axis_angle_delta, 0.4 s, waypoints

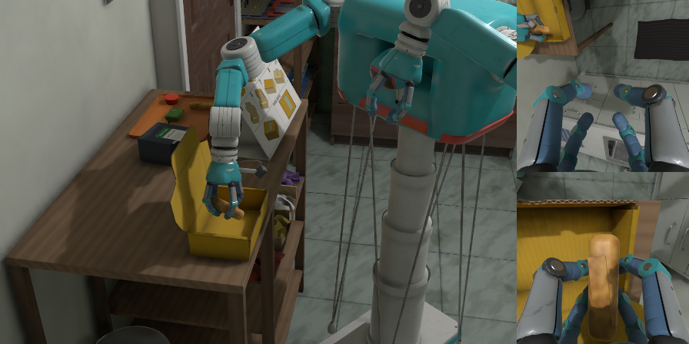R 591 -91 94, 22 17 -96, 97 -13 20, 20, tips 0 -21 121, 21 0 121, 0 13 118, -13 0 118. L 399 200 393, 33 -12 -94, -93 15 -34, 38, tips 0 26 123, 26 0 123, 0 -25 123, -26 0 123. Base. Camera 1333 959 953, -54 -67 -51, -77 64 -2

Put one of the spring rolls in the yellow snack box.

right position: -0.1 0.1 -5.7; gripper: 3.0; thumb: 0.0 -0.1 0.1; index: 0.1 0.0 0.1; middle: 0.0 0.9 0.4; ring: -0.9 0.0 0.4
left position: 0.0 0.0 -0.1; gripper: 3.8; thumb: 0.0 -0.1 0.0; index: 0.0 0.0 0.0; middle: 0.0 0.0 0.0; ring: 0.0 0.0 0.0
base: 0.0 0.0 0.0
